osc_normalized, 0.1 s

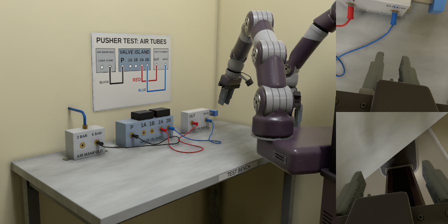R 286 0 94, 0 0 -100, 0 -100 0, 94. L 557 151 152, 30 15 -94, 47 -88 1, 28. Base. Camera -932 766 393, 96 -23 -18, -23 -97 1

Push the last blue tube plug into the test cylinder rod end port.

[0.000, 0.000, 0.000, 0.000, 0.000, 0.000, -1.00, -0.020, -0.014, 0.025, 0.000, 0.000, 0.000, 0.41, 0.000, 0.000, 0.000]
